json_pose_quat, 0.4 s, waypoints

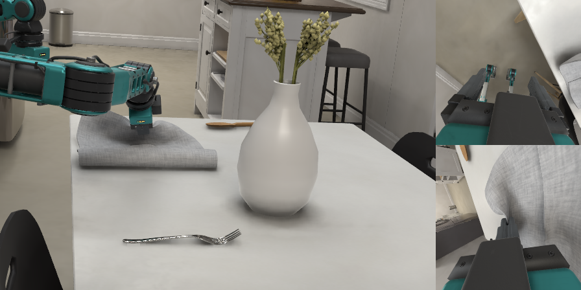R 587 -293 790, 60 38 -71, -49 -53 -69, 4. L 472 -25 829, 0 0 -100, 0 -100 0, 94. Camera -680 -1353 1232, 80 53 -27, 57 -81 8
{"right": {"position": [0.587, -0.293, 0.790], "rotation": [0.316, -0.847, 0.369, -0.214], "gripper": 0.004}, "left": {"position": [0.472, -0.025, 0.829], "rotation": [0.000, 1.000, 0.001, 0.000], "gripper": 0.094}}

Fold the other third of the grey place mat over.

{"right": {"position": [0.546, -0.336, 0.802], "rotation": [0.352, -0.832, 0.366, -0.224], "gripper": 0.000}}
